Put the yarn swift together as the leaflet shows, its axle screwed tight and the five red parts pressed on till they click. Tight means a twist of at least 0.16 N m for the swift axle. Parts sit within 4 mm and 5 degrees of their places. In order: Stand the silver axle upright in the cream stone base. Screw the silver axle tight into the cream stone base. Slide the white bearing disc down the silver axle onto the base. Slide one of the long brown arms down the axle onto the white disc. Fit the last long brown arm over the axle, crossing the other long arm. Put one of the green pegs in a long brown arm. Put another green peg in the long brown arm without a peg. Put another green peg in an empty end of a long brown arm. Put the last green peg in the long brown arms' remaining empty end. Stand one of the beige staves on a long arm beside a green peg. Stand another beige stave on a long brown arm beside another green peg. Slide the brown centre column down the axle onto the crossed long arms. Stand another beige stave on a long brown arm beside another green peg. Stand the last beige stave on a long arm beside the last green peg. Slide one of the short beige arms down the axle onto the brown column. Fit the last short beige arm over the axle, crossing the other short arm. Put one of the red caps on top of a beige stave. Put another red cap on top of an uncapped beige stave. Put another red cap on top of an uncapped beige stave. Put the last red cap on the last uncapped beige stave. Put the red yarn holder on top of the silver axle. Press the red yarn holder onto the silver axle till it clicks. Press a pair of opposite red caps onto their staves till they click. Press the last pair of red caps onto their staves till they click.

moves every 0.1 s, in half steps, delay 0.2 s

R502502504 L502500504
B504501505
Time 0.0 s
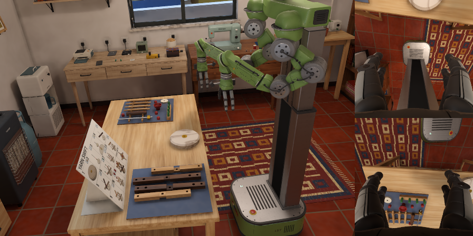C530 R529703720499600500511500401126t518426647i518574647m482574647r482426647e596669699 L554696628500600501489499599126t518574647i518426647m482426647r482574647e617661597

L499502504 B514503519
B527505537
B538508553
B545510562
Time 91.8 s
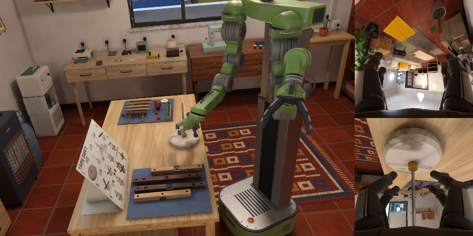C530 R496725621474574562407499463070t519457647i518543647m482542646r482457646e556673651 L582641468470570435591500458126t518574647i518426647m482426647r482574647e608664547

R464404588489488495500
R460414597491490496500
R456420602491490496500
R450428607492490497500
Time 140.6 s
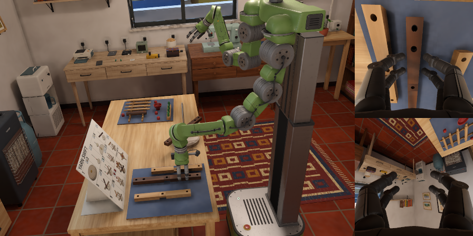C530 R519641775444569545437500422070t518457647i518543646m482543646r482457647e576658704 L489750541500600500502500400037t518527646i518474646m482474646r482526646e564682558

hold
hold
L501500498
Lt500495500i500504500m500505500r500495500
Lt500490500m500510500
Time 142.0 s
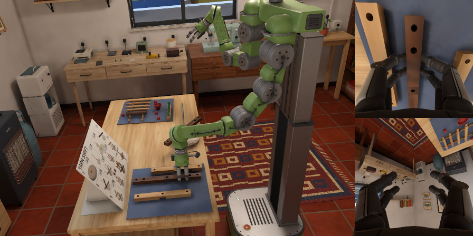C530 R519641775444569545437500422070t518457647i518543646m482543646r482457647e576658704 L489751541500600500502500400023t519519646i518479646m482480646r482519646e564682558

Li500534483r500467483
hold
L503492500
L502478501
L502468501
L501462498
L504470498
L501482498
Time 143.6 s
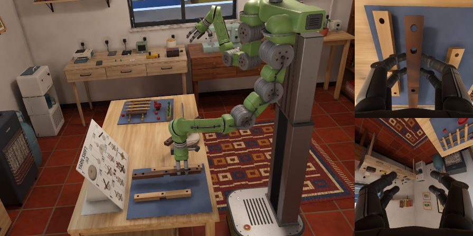C530 R519641775444569545437500422070t518457647i518543646m482543646r482457647e576658704 L489740541500600499500499400023t519519646i518479646m482480646r482519646e565681558

L501446557502564501500
L498456568503568502500
L493464574503570502500
L493468579502570504500
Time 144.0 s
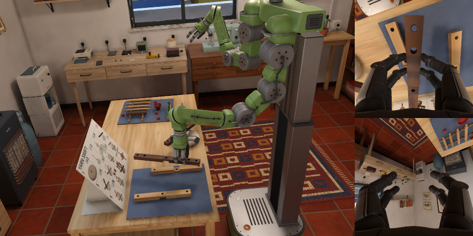C530 R519641775444569545437500422070t518457647i518543646m482543646r482457647e576658704 L489727553498600501456500410023t519519646i518479646m482480646r482519646e565678561

L489470583502568504500
L487468587500568503500
L480466589500568503500
L473460592500568503500
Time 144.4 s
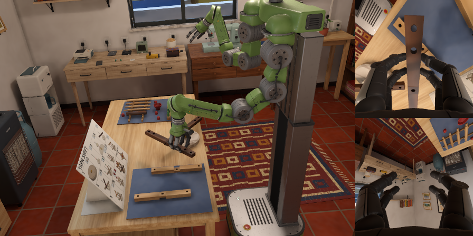C530 R519641775444569545437500422070t518457647i518543646m482543646r482457647e576658704 L486722569498600502422500437023t519519646i518479646m482480646r482519646e563675567

L468456595499568504500
L466452596498568503500
L464448598499568502500
L464446595499568502500
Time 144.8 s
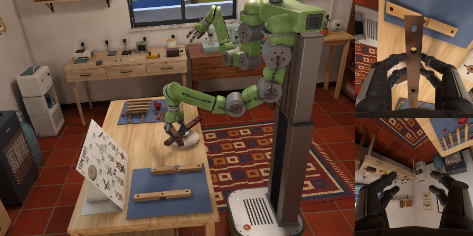C530 R519641775444569545437500422070t518457647i518543646m482543646r482457647e576658704 L480714589497600502402497482023t519519646i518479646m482480646r482519646e555668575

L469446588499568502500
L470446582499568502500
L474444577499568502500
L481444570500568500500
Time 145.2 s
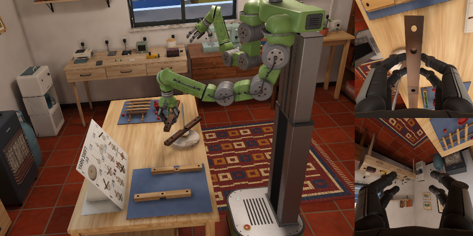C530 R519641775444569545437500422070t518457647i518543646m482543646r482457647e576658704 L472702611498600500407498538023t519519646i518479646m482480646r482519646e545655585

L488446565500568500500m500535482r500468484
L494450557500568500500
L501452550500568500500
L507456545500568500500
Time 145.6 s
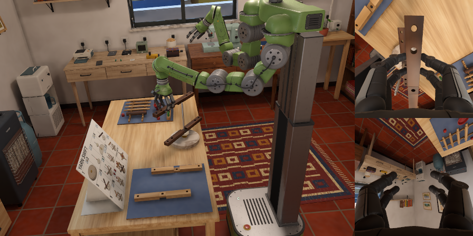C530 R519641775444569545437500422070t518457647i518543646m482543646r482457647e576658704 L468692624499600500432499573023t519519646i518479646m482480646r482519646e539643593

L511458540500568500500
L514460535501568498500
L518462530501568498500
L519468526501568498500
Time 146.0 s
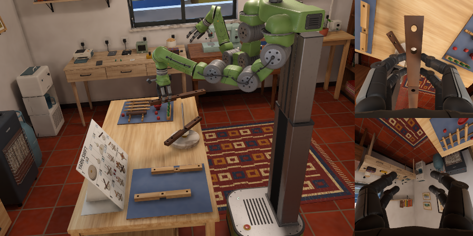C530 R519641775444569545437499422070t518457647i518543646m482543646r482457647e576658704 L470683635499600500481500598023t519519646i518479646m482480646r482519646e538634598

L521476522501570498500
L525486520501570498500e509488511
L526496516500568500500e511502508
L523512512500560500500e510516507
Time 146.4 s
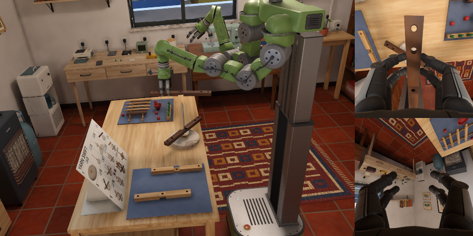C530 R519641775444569545437499422070t518457647i518543646m482543646r482457647e576658704 L474678640500600500525500597023t519519646i518479646m482480646r482519646e540629601

Re499502502 L519530508501546498500e506524505
L513542502500530497500
L504542498
L501532496
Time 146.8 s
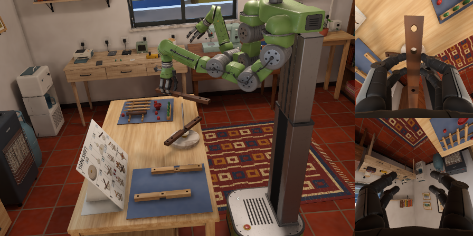C530 R519641775444569545437499422070t518457647i518543646m482543646r482457647e576658704 L478682643500600501560499580023t519519646i518479646m482480646r482519646e542634601

L501516496
hold
hold
hold
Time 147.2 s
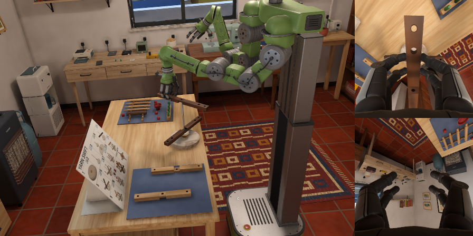C530 R519641775444569545437500422070t518457647i518543646m482543646r482457647e576658704 L477688643501600500562500578023t519519646i518479646m482480646r482519646e542636601

hold
L504496498
L505496496
hold
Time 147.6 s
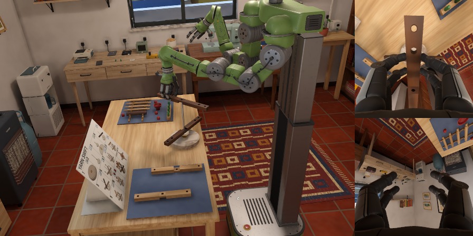C530 R519641775444569545437499422070t518457647i518543646m482543646r482457647e576658704 L478688643500600500562500578023t519519646i518479646m482480646r482519646e542636601

hold
hold
L503504502498502499500
L502510504497502498500
L502514504
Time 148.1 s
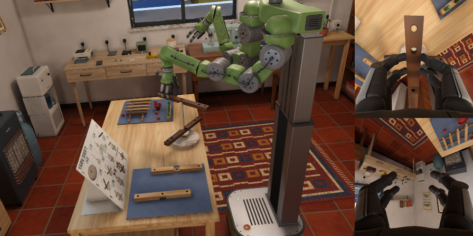C530 R519641775444569545437499422070t518457647i518543646m482543646r482457647e576658704 L478688643501600500563500578023t519519646i518479646m482480646r482519646e542636601

L503516500
L504516498
L504514498
L502508497
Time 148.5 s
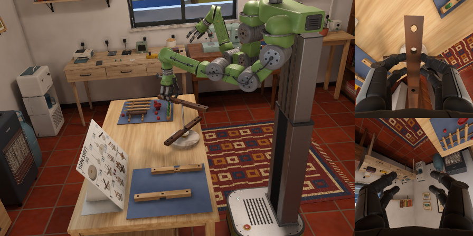C530 R519641775444569545437499422070t518457647i518543646m482543646r482457647e576658704 L478692644501600499563500578023t519519646i518479646m482480646r482519646e542637602

L504504495
L505500496
L507500497
L506498499
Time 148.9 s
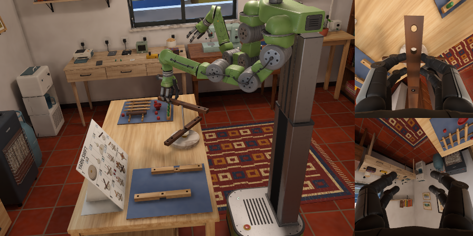C530 R519641775444569545437499422070t518457647i518543646m482543646r482457647e576658704 L478694644501600499563500578023t519519646i518479646m482480646r482519646e542638602

L504500501
hold
L501500498
hold
